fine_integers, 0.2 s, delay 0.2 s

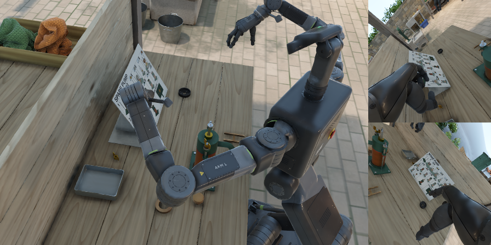R 449 -304 1105, 4 7 -100, 53 85 9, 96, tips 15 -12 123, 24 103 125, 7 106 125, -10 40 66, -21 39 60. L 455 309 1095, 6 -6 -100, -51 86 -8, 16, tips 17 -25 106, 17 -69 108, 6 -43 75, -10 -40 66, -21 -39 59. Base. Camera -201 980 2000, 41 -57 -71, -77 -63 6
44874,-30355,110525,8565,29959,1303,9600,1471,-1203,12305,2374,10328,12514,652,10603,12541,-980,4029,6577,-2116,3930,5959,45517,30877,109467,-8177,29853,-1153,1585,1693,-2500,10625,1729,-6858,10793,595,-4312,7476,-962,-4041,6568,-2140,-3921,5937,0,0,0

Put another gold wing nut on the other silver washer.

44940,-30327,110505,8569,29970,1314,9600,1451,-1230,12331,2315,10505,12443,646,10602,12565,-997,4056,6498,-2083,3962,5909,50014,32313,102585,-6106,29407,-405,1650,1691,-2449,10626,1730,-6912,10790,592,-4312,7467,-963,-4044,6583,-2102,-3928,5861,-2,-4,-5
